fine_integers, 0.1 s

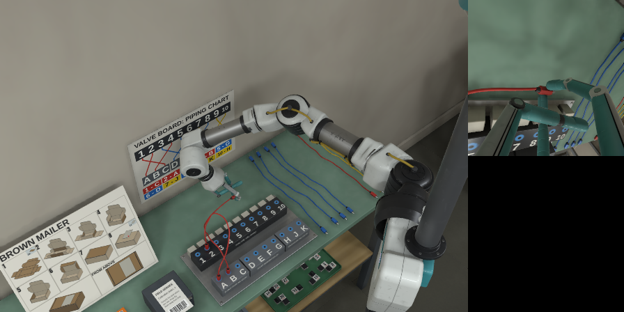R 559 -350 58, -34 -35 -88, -61 -62 48, 37, tips 0 53 154, 11 1 199, -11 0 200. Base. Camera 153 752 1565, 23 -63 -74, -95 -32 -2
55851,-35024,5815,24642,-10058,-2553,3714,0,5341,15412,1086,83,19944,-1060,34,19975,0,0,0

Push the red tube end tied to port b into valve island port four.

57178,-37074,3578,25175,-7687,-1985,2255,0,5311,15354,253,-84,19675,-207,-116,19715,-6,-11,0
